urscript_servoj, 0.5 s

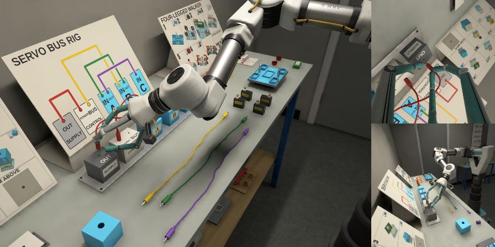R joints 100 3 -117 95 33 -58 102, 714 229 121, 75 28 -60, 56 20 80, 20, tips 0 -36 200, 7 1 195, -6 1 195. Torso joints 330. Base. Camera 215 674 610, 39 -72 -57, -88 -47 -1
servoj([1.7454, 0.0564, -2.0382, 1.6560, 0.5835, -1.0109, 1.7761])
rq_move(226)
set_thumb([0.000, -0.036, 0.200])
set_index([0.007, 0.001, 0.195])
set_middle([-0.006, 0.001, 0.195])
set_torso([0.330])
set_base([0.000, 0.000, 0.0000])

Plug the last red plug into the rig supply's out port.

servoj([1.7325, 0.0449, -2.0396, 1.6440, 0.5747, -1.0134, 1.7807])
rq_move(230)
set_index([-0.004, 0.000, 0.191])
set_middle([0.005, -0.001, 0.191])
set_base([0.000, 0.000, -0.0001])
